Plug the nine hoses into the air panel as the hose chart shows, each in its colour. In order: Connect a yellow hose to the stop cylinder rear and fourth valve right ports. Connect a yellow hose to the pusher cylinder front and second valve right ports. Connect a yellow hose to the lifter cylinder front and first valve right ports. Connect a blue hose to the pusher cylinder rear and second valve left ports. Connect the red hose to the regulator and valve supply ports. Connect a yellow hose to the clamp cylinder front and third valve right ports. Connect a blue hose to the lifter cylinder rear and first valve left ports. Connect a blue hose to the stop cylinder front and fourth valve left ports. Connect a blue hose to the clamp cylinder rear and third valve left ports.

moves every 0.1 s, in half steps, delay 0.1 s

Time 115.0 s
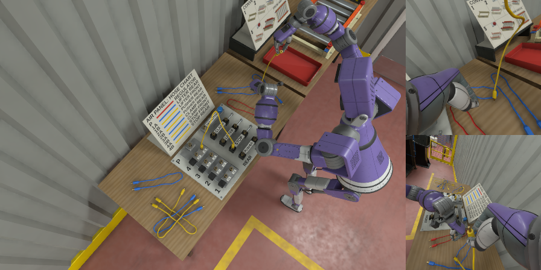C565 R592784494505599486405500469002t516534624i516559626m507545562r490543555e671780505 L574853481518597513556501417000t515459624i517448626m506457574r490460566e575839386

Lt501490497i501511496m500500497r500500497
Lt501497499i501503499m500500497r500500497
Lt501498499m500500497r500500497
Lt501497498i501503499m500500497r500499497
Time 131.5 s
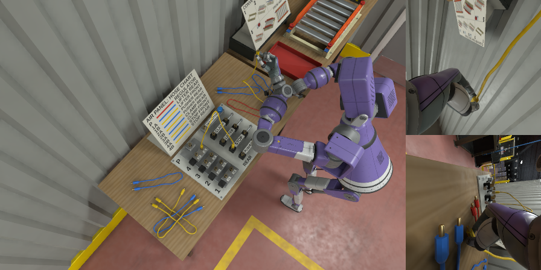C565 R591885477437570535452500412002t517534624i516559626m507545562r490543555e700833505 L562778482423441526468500405001t514465624i517442626m507455563r490457556e562805379

hold
Rt500515495 Lt506475490
hold
hold
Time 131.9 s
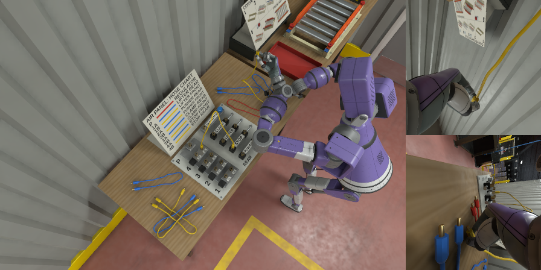C565 R591885477437570535452500412003t517534624i516559626m507545562r490543555e700833505 L562778482423441526468500405002t516465624i517442626m507455563r490457556e562805379

Rt500508497i502491497 L500500500502500501500
Rt500501500i500499500
R500498500500498500500t500499500i500501500
R500496500t500499500i499502500
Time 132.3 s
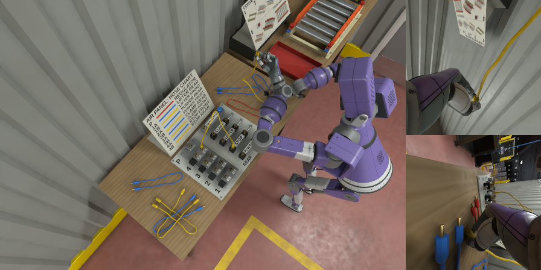C565 R591884477437569535452500412004t517533624i516559626m507545562r490543555e700833505 L562778482424441526468500405002t517465624i517442626m507455563r490457556e562805379

R503492499t501498500i500502500 L502498501
R509486495t501498500i500503500
R516472490t500492500i500509500m500499504r500499504 L501498498
R524460487t498492500i499509499r500497506
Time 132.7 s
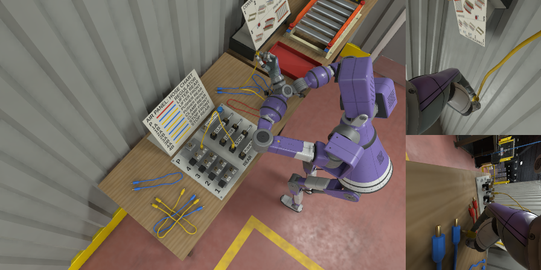C565 R592882476437570534452500412008t517531624i516562626m507545562r490543555e700832506 L563778482423441526468500405002t517465624i517442626m507455563r490457556e562805379

R529450486498502499500t498494500m499499508r500498508
R529448487497504496500e520472510 L500496500
R521454495495508491500r500500505 L500492500
R509462504491514487500m500500502 L500488500
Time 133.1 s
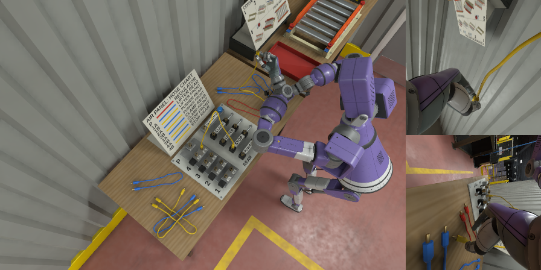C565 R598872474439571535450500413018t515524624i515571625m506544570r490540563e705828507 L563777482423441526468500405002t517465624i517442626m507455563r490457556e562805379

R497470514486520482500i500499500m500500502 L500482500
R490476520484524479500m500500502 L500478500
R488478525482528478500m500500502 L500478500
R488482525482528478500m500500502 L500480500
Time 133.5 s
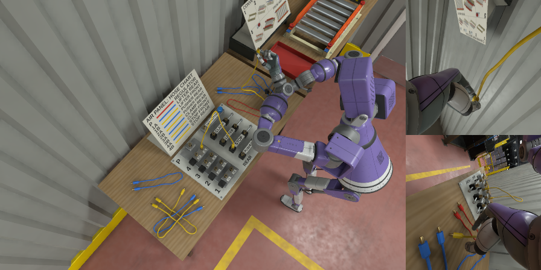C565 R598866477455582535438499422018t515523624i515571625m506544572r490540566e702825509 L563773482423441526468500405002t517465624i517442626m507455563r490457556e562803379

R488480525481526480500m500500502 L500478500
R487480527479526479500 L500476500
R487480527478526480500 L500476500e500480500
R487482527479526483500 L500478500e499480497
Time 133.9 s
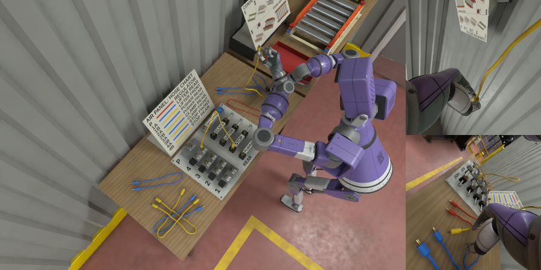C565 R596862482474592529424499436018t515523624i515570625m506543574r490540566e696822510 L563769482423441526468500405002t517465624i517442626m507455563r490457556e562801379

R489482528477528484500 L500476500e502480501
R489480528477528484500 L500478500t502475489
R489482528476528486500 L500478500
R489486528475528488500 L500480500
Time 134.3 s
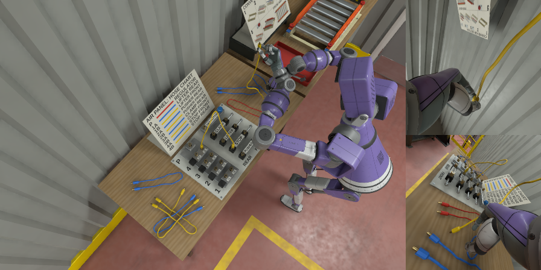C565 R595859487491598516412500452018t515523624i515570625m506543574r490540566e691820510 L563764482423441526468500405002t517465624i517442626m507455563r490457556e562797379

R490486529474526489500 L500480500
R490490529474526489500 L500486500
R489494530473526491500 L500492500
R490498529474526494500 L500496500
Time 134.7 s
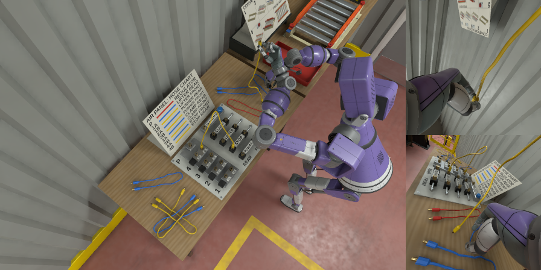C565 R593856493500600498404500471018t515523624i515570625m506543574r490540566e688819510 L563760482423441526468500405002t517465624i517442626m507455563r490457556e562795379

R493502528474528494500
R492504530471528495500 L500498500
R492504530472526497500
R492504530472526497500
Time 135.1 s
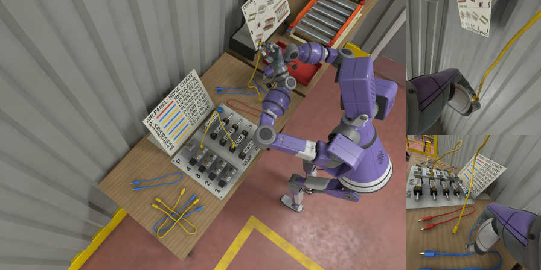C565 R591857498502597477401499490018t515523624i515570625m506543574r490540566e687820509 L563760482423441526468500405002t517465624i517442626m507455563r490457556e562794379

R493502528473528500500
R495504529473528500500
R497504530472528502500
R495504529471526504500
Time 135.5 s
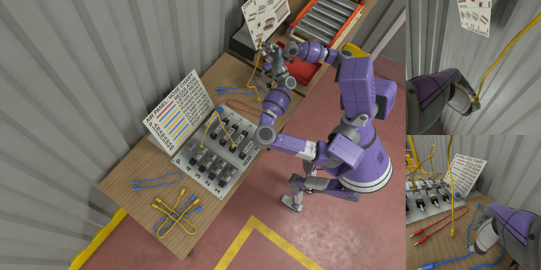C565 R590857504496591458401500510018t515523624i515570625m506543574r490540566e688822509 L563760482423441526468500405002t517465624i517442626m507455563r490457556e562794379

R495506529472526506500
R494506526474526507500e513510500
R497506525475526505500
R497504523479522507500
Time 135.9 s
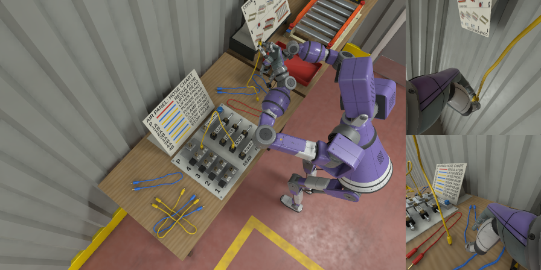C565 R588858509483580443404500529018t515523624i515570625m506543574r490540566e690825508 L563760482423441526468500405002t517465624i517442626m507455563r490457556e562795379

R498502517484516505500
R497502510489512504500
R498502504
hold
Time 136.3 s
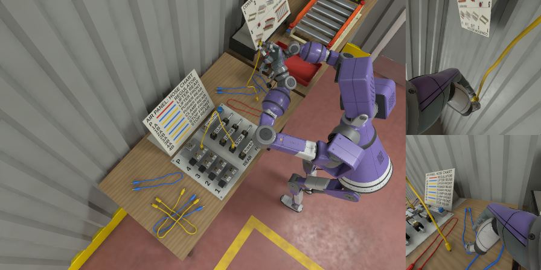C565 R587858512473573437408500540018t515523624i515570625m506543574r490540566e692827508 L563760482423441526468500405002t517465624i517442626m507455563r490457556e562795379

hold
hold
hold
hold
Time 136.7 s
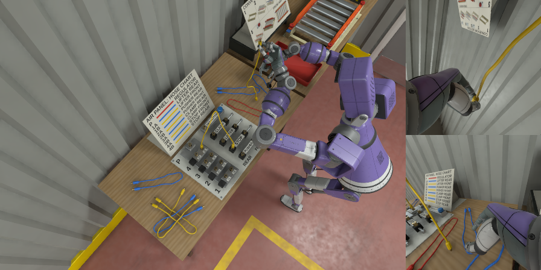C565 R587858512473573437408500540018t515523624i515570625m506543574r490540566e692827508 L563760482423441526468500405002t517465624i517442626m507455563r490457556e562795379

hold
hold
hold
hold
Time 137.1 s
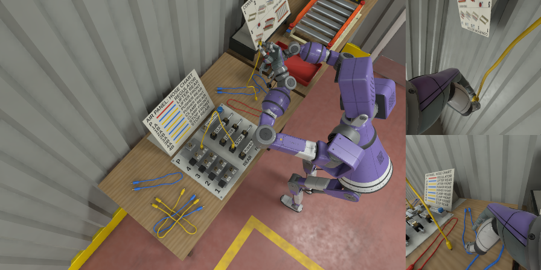C565 R587858512473573437408500540018t515523624i515570625m506543574r490540566e692827508 L563760482423441526468500405002t517465624i517442626m507455563r490457556e562795379

hold
R496506494501500498500
R492514485501500494500
R484526474504500488500
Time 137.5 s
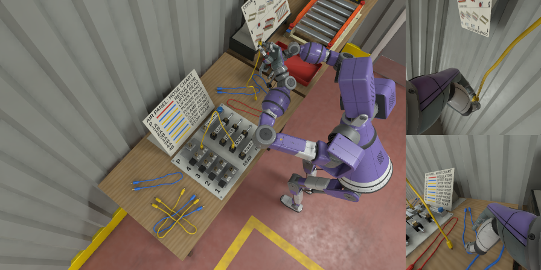C565 R587859511474573437408501540018t515523624i515570625m506543574r490540566e692827508 L563760482423441526468500405002t517465624i517442626m507455563r490457556e562795379

R477536466505500485500
R472546457507500481500
R472548453506500479500
R472544453507502481500
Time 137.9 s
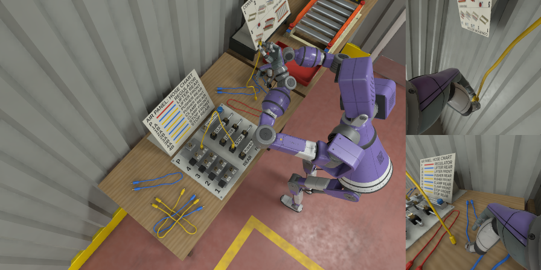C565 R582867503483578440409511540018t515523624i515570625m506543574r490540566e687828507 L563760482423441526468500405002t517465624i517442626m507455563r490457556e562795379

R475540456505502485500
R480530463504500491500
R485524468503500495500
R488520470e488502496
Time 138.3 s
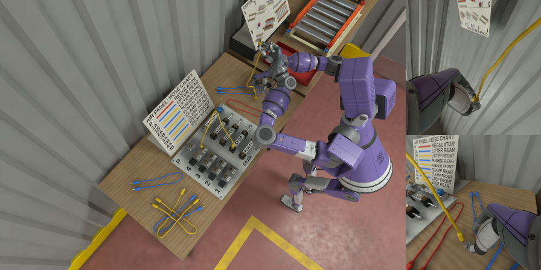C565 R577875495491582443410518541018t515523624i515570625m506543574r490540566e679829505 L563760482423441526468500405002t517465624i517442626m507455563r490457556e562795379

R491518469
R491512473
R492512476
R495510484
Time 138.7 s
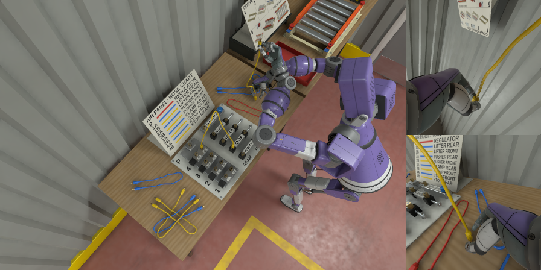C565 R575878489491582443411519541018t515523624i515570625m506543574r490540566e677830504 L563760482423441526468500405002t517465624i517442626m507455563r490457556e562795379

R496508489
hold
hold
R501500498
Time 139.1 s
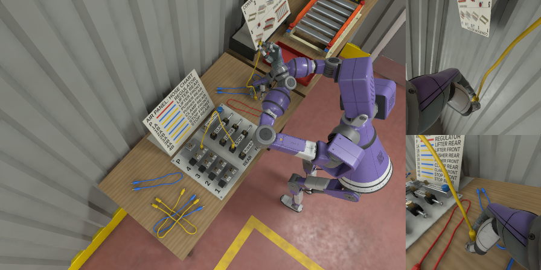C565 R575880487491582443411519541018t515523624i515570625m506543574r490540566e676831503 L563760482423441526468500405002t517465624i517442626m507455563r490457556e562795379

hold
hold
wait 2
R498500504500500504500t500505500i500496500
R495500506500500509500
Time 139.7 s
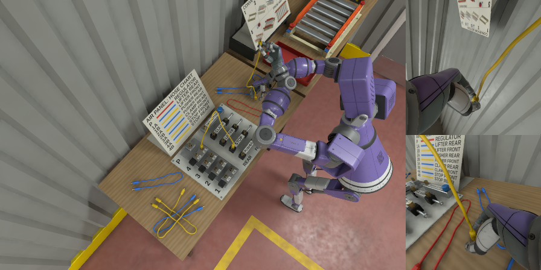C565 R575880487491582443411518541018t515524624i515570625m506543574r490540566e676831503 L563760482423441526468500405002t517465624i517442626m507455563r490457556e562795379

Ri500496500
Rt500504500i500496500
Rt499504500i500496500 Lt502475490
Ri500496500
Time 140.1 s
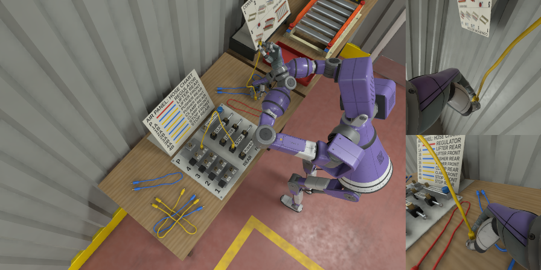C565 R574880487488581443410515541010t515529624i515566625m506543574r490540566e677832503 L563760482423441526468500405002t517465624i517442626m507455563r490457556e562795379

Rt500504500i501495500
Rt500504500i500495500
Rt500504500i500495500
Rt500500499i500499500
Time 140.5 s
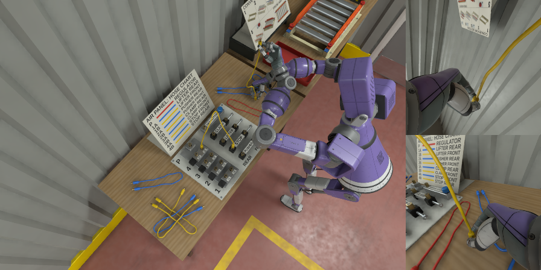C565 R574880487488581443410515541004t515533624i515561626m506543574r490540566e677832503 L563760482423441526468500405002t516465624i517442626m507455563r490457556e562795379

Rt501509497i502490497m500500499r500500499
Rt502519493i503481492m500500497r500500497
Rt503526489i505475488
Rm500500497r500500497
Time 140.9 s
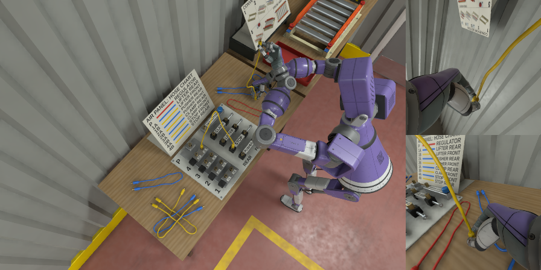C565 R574880487488581443410515541001t515534624i516558625m506544572r490540564e677832503 L563760482423441526468500405002t516465624i517442626m507455563r490457556e562795379

Rt503526489m500500497r500500497
Rt502519493i503482493m500500498r500500498
R500502500499498502500t501506498i501493498m500500501r500500501
Rt500499500i500501500
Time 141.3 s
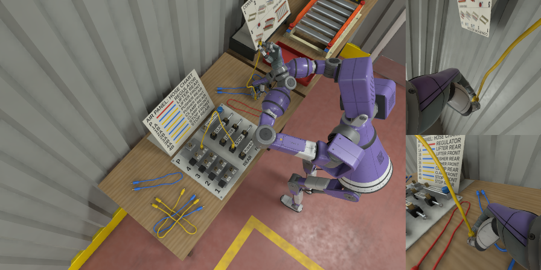C565 R574880487488581443410515541001t515535624i516559625m506544569r490540561e677832503 L563760482423441526468500405002t516465624i517442626m507455563r490457556e562795379

Rt500498500
Rt500498500i500501500
Rt500498500i500502500
Rt500494500i499506500m500500501r500500501
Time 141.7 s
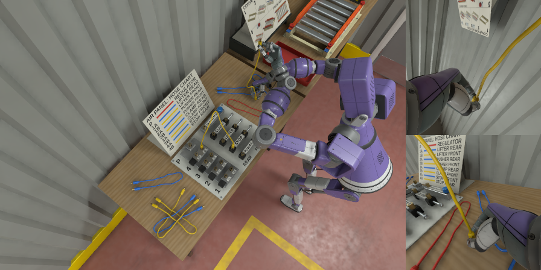C565 R574880487488581443410515540005t515532624i516560625m506544571r490540563e677832503 L563760482423441526468500405002t516465624i517442626m507455563r490457556e562795379

Rt500492500i499509500m500500502r500500502
Rr500500502
Rm500500502r500500502
hold
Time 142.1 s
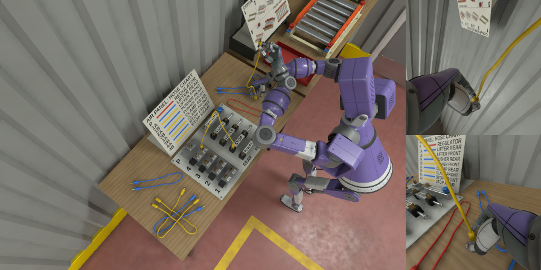C565 R574880487488581443410515540016t515524624i515569625m506544573r490540565e677832503 L563760482423441526468500405002t516465624i517442626m507455563r490457556e562795379

Rt500502500i500499500r500500501
R501498498502500501500t500504500i500496500
R503498499504500500500
Rt500503500i500495500
Rt500503500i500495500
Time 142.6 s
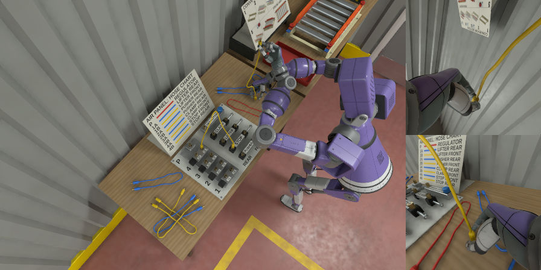C565 R574880487487582444410514540013t515527624i515567625m506544574r490540566e677832503 L563760482423441526468500405002t516465624i517442626m507455563r490457556e562795379

Rt500503501i500495500
R500500500i500495500
Rt500503500i501495500
Rt500505500i501495500
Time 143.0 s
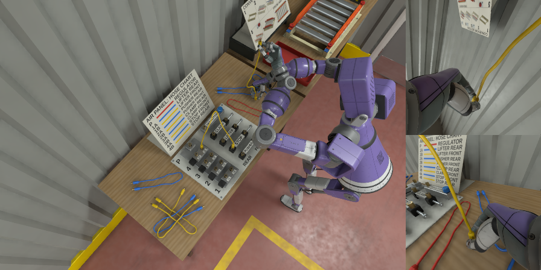C565 R574880487488582444410514540007t515530625i515561625m506544574r490540566e677832503 L563760482423441526468500405002t516465624i517442626m507455563r490457556e562795379

Rt500506500i501495500
Rt500504499i500496499
Rt501513495i502486494m500500498r500500498
Rt502522491i504477489m500500497r500500497
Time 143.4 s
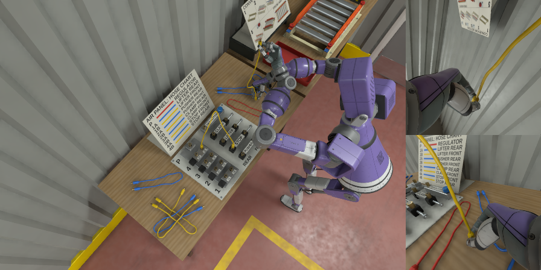C565 R574880487488582444410514540004t515532625i516559626m506544574r490540566e677832503 L563760482423441526468500405002t516465624i517442626m507455563r490457556e562795379

Rt503526489i505475488
Rt503527489m500500497r500500497
Rm500500497r500500497
Rm500500497
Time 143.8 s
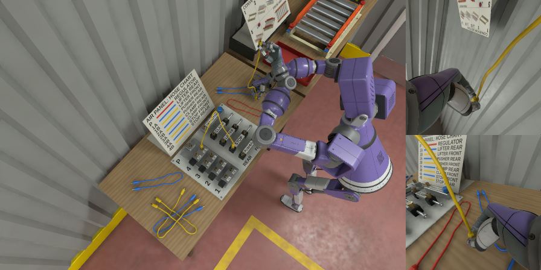C565 R574880487488582444410514540002t515533624i516557625m507544571r490540563e677832503 L563760482423441526468500405002t516465624i517442626m507455563r490457556e562795379

Ri505475488m500500497r500500497
hold
R500498500503500504500m500500497r500501497 L500500500501500498500
R501494498504500506500 L500502500500500496500
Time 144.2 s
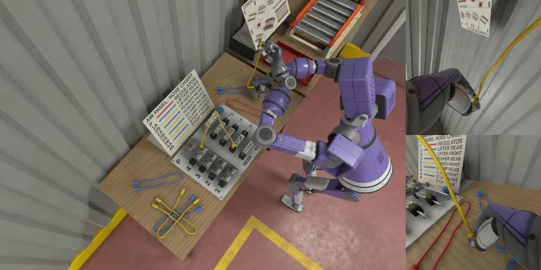C565 R574880487487582444410513540002t514533624i516557625m507544567r490540559e677832503 L563760482423441526468500405002t516465624i517442626m507455563r490457556e562795379

R503486499505500509500 L502504501499500493500
R503478499504500511500t504526489m500500497r500501499 L503506499496500489500
R503468499503500513500 L501510498495500484500
R503460499503500513500 L501514498493500479500
